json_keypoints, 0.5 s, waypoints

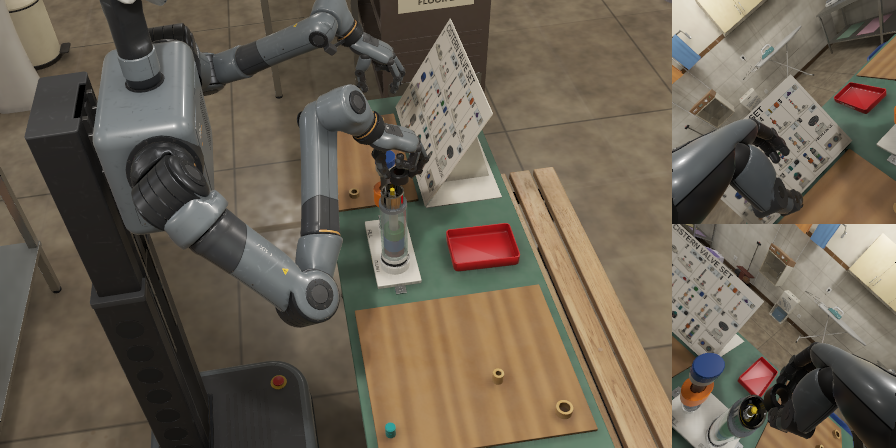R 493 -21 294, 1 0 -100, 100 9 1, 31, tips 17 22 123, 26 69 125, 6 69 125, -14 43 56. L 515 334 252, 0 0 -100, -98 19 0, 50, tips 17 -13 124, 27 -80 125, 6 -80 125, -13 -41 66. Base. Camera 283 -1166 1310, 4 71 -70, 99 -14 -8
{"right": {"points": [491.9, -20.6, 413.7, 467.6, -23.0, 293.5, 518.6, -18.3, 294.0], "thumb": [17.0, 21.6, 123.5], "index": [25.5, 69.3, 124.8], "middle": [5.6, 69.2, 124.5], "ring": [-13.5, 42.7, 56.5]}, "left": {"points": [514.5, 334.0, 372.2, 480.2, 340.4, 252.1, 549.3, 327.0, 252.3], "thumb": [16.7, -13.1, 123.9], "index": [26.6, -80.2, 124.6], "middle": [5.6, -79.9, 124.7], "ring": [-13.2, -40.7, 66.2]}, "base": [0.0, 0.0, 0.000]}

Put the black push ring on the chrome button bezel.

{"right": {"points": [479.0, -7.6, 398.3, 461.3, -9.7, 278.3, 497.5, -4.1, 278.4], "thumb": [18.5, 35.4, 120.5], "index": [24.6, 61.9, 123.7], "middle": [5.6, 63.0, 122.7], "ring": [-13.4, 42.7, 56.4]}, "left": {"points": [514.6, 334.2, 372.0, 480.3, 340.6, 251.9, 549.6, 327.1, 252.1], "thumb": [16.7, -12.9, 123.9], "index": [26.3, -80.8, 124.5], "ring": [-13.3, -40.5, 65.7]}}
